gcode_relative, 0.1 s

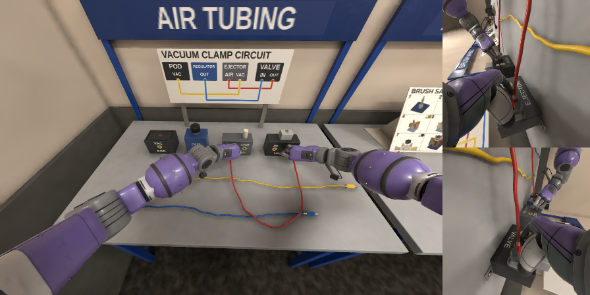R 613 -298 45, 86 5 -51, -8 100 -3, 1, tips 22 35 106, 18 58 107, 6 45 62, -11 43 56. L 611 -24 46, 85 -1 -52, 2 100 1, 2, tips 23 -35 106, 19 -58 107, 7 -45 63, -11 -43 56. Base. Head 2 45. Camera 127 2 542, 71 2 -71, 3 -100 0

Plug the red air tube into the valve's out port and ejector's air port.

T1 G91 G1 X-3.0 Y-0.1 Z0.2 A0.0 B0.0 C0.0 S0.0
T2 G91 G1 X-3.9 Y-0.1 Z0.0 A0.0 B0.0 C0.0 S0.0
